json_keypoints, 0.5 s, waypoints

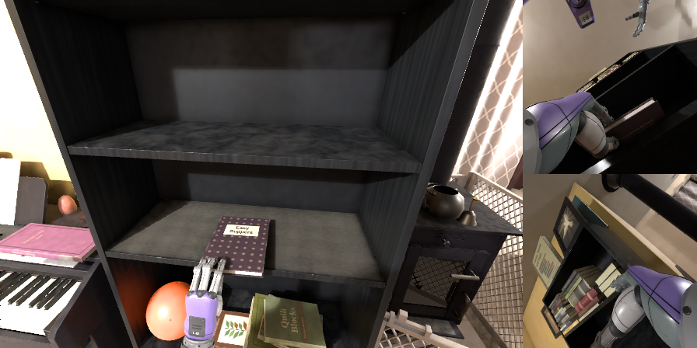R 396 -207 1508, 14 99 0, 92 -13 37, 96, tips 15 -12 123, 21 106 124, 4 106 125, -13 107 122. L 551 166 967, 97 -1 25, 25 0 -97, 11, tips 16 -33 124, 23 -58 126, 3 -59 125, -13 -60 122. Camera 160 13 1391, 90 13 -42, 14 -99 0
{"right": {"points": [379.0, -325.8, 1508.3, 342.3, -199.5, 1487.0, 449.2, -214.6, 1529.4], "thumb": [14.9, -12.0, 123.1], "index": [21.1, 105.6, 124.2], "middle": [3.9, 106.3, 125.3], "ring": [-12.6, 106.7, 121.6]}, "left": {"points": [434.8, 166.9, 936.8, 554.8, 165.6, 952.1, 546.9, 165.7, 982.2], "thumb": [15.5, -32.5, 123.7], "index": [22.6, -58.3, 125.9], "middle": [3.3, -59.1, 125.2], "ring": [-13.2, -60.1, 121.5]}}

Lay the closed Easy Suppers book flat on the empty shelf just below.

{"right": {"points": [378.4, -325.7, 1508.4, 341.6, -199.4, 1487.1, 448.5, -214.4, 1529.6]}, "left": {"points": [435.4, 166.6, 936.0, 554.8, 165.1, 952.1, 550.4, 165.1, 972.0], "thumb": [19.0, -64.4, 109.7], "index": [19.5, -38.2, 116.9], "middle": [4.4, -49.1, 120.8], "ring": [-12.1, -54.6, 119.1]}}
